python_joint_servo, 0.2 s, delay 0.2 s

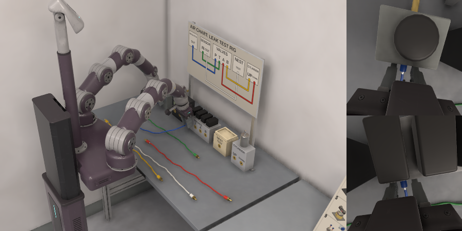R joints -29 67 6 53 -11 42 36, 599 80 48, 25 0 -97, 0 -100 0, 32. L joints 19 60 4 74 9 29 -26, 596 354 46, 25 1 -97, 0 -100 -1, 32. Torso joints 756. Base. Camera -611 -1556 1438, 47 69 -55, 83 -56 0
right.servo_j([-0.509, 1.169, 0.103, 0.920, -0.190, 0.730, 0.635])
right.gripper.move(0.032)
left.servo_j([0.327, 1.040, 0.070, 1.283, 0.152, 0.510, -0.449])
left.gripper.move(0.032)
torso.move(0.756)
base.move(0.000, 0.000, 0.000)

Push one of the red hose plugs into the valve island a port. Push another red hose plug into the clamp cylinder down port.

right.servo_j([-0.514, 1.115, 0.115, 0.963, -0.203, 0.726, 0.650])
left.servo_j([0.329, 0.989, 0.074, 1.322, 0.158, 0.512, -0.456])
base.move(0.000, 0.000, 0.001)
